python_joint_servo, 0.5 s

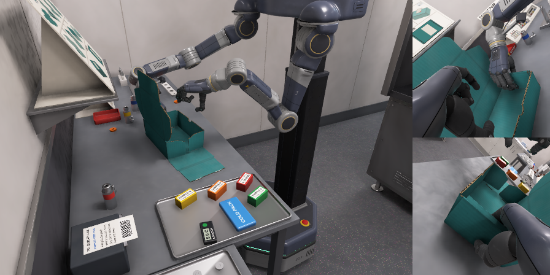R joints 27 64 -69 45 101 -85 -92, 554 -127 26, -3 12 -99, -21 97 12, 3, tips 15 43 120, 19 61 125, 5 60 125, -12 60 120, -28 59 109. L joints -26 19 19 115 27 -81 -30, 484 20 155, 30 -27 -92, -65 64 -40, 40, tips 15 -10 115, 15 -86 118, 7 -43 74, -10 -41 65, -21 -39 59. Torso joints 603. Base. Camera 840 926 570, -37 -79 -50, -89 45 -4
right.servo_j([0.470, 1.114, -1.201, 0.778, 1.765, -1.485, -1.608])
right.gripper.move(0.003)
right.move_thumb(0.015, 0.043, 0.120)
right.move_index(0.019, 0.061, 0.125)
right.move_middle(0.005, 0.060, 0.125)
right.move_ring(-0.012, 0.060, 0.120)
right.move_little(-0.028, 0.059, 0.109)
left.servo_j([-0.461, 0.330, 0.328, 2.001, 0.474, -1.410, -0.527])
left.gripper.move(0.040)
left.move_thumb(0.015, -0.010, 0.115)
left.move_index(0.015, -0.086, 0.118)
left.move_middle(0.007, -0.043, 0.074)
left.move_ring(-0.010, -0.041, 0.065)
left.move_little(-0.021, -0.039, 0.059)
torso.move(0.603)
base.move(0.000, 0.000, 0.000)

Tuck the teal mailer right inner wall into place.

right.servo_j([0.471, 1.113, -1.201, 0.780, 1.764, -1.484, -1.607])
right.gripper.move(0.000)
right.move_thumb(0.020, 0.062, 0.111)
right.move_index(0.019, 0.042, 0.117)
right.move_middle(0.005, 0.051, 0.121)
right.move_little(-0.028, 0.057, 0.109)
left.servo_j([-0.481, 0.306, 0.325, 2.025, 0.454, -1.377, -0.476])
left.gripper.move(0.042)
left.move_thumb(0.015, -0.008, 0.117)
left.move_index(0.015, -0.085, 0.118)
left.move_ring(-0.010, -0.040, 0.066)
left.move_little(-0.022, -0.039, 0.059)
